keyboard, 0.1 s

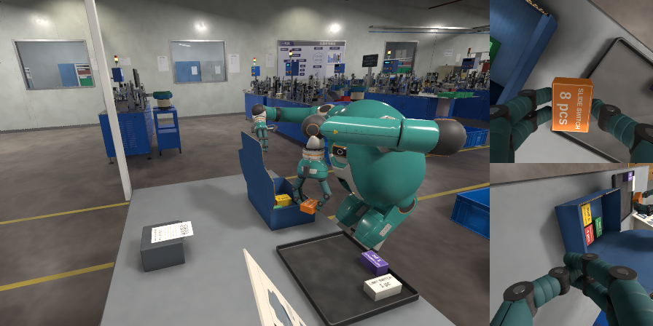R 76 337 1146, 5 67 -74, 6 -74 -67, 0, tips 0 2 141, 12 0 144, -12 0 144. L 189 381 697, 0 100 -1, 75 -1 -67, 35, tips 0 27 145, 12 -26 146, -12 -26 146. Base. Camera 1304, -1 33 94, 100 3 0

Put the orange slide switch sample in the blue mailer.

L> a2 w14 e4 x15
